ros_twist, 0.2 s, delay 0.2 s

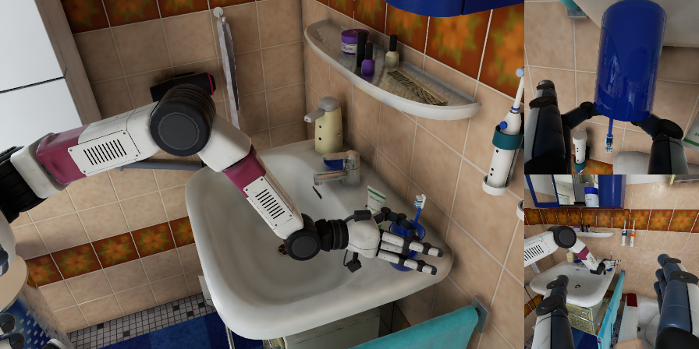R 438 10 535, 47 88 -7, 88 -46 10, 126, tips 0 -75 145, 23 74 147, 0 74 147, -23 74 147. L 745 585 237, 82 56 -13, -56 83 -1, 6, tips 0 14 128, 23 -87 142, 0 -10 130, -23 -87 141. Camera 825 -94 846, -43 70 -57, 88 47 -10

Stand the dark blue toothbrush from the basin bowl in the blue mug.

right_twist: {linear: {x: 0.000, y: 0.000, z: 0.000}, angular: {x: 0.00, y: 0.00, z: 0.00}}
right_gripper: {position: 0.126}
right_thumb: {thumb_x: 0.000, thumb_y: 0.000, thumb_z: 0.000}
right_index: {index_x: 0.000, index_y: 0.000, index_z: 0.000}
right_middle: {middle_x: 0.000, middle_y: 0.000, middle_z: 0.000}
right_ring: {ring_x: 0.000, ring_y: 0.000, ring_z: 0.000}
left_twist: {linear: {x: 0.000, y: 0.000, z: 0.000}, angular: {x: 0.00, y: 0.00, z: 0.00}}
left_gripper: {position: 0.011}
left_thumb: {thumb_x: 0.000, thumb_y: 0.016, thumb_z: 0.005}
left_index: {index_x: 0.000, index_y: 0.000, index_z: 0.000}
left_middle: {middle_x: 0.000, middle_y: -0.020, middle_z: 0.002}
left_ring: {ring_x: 0.000, ring_y: 0.000, ring_z: 0.000}
